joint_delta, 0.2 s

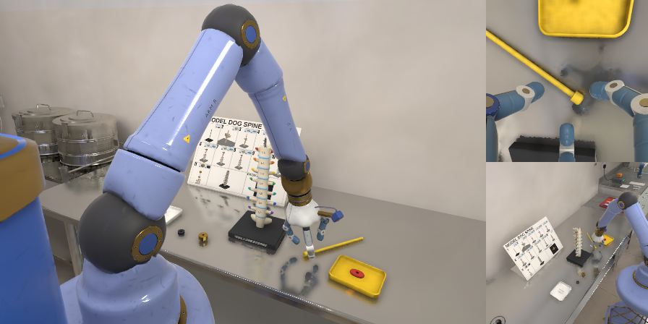R joints 30 35 -9 117 -6 12 -153, 422 -318 44, 16 -26 -95, -50 81 -31, 57, tips 0 -36 146, 32 18 146, -32 18 147. Torso joints 530. Base. Camera -270 -190 525, 93 8 -35, 10 -99 4

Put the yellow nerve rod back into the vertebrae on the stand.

R503506503499495493506499t500500500i500500500m500500500
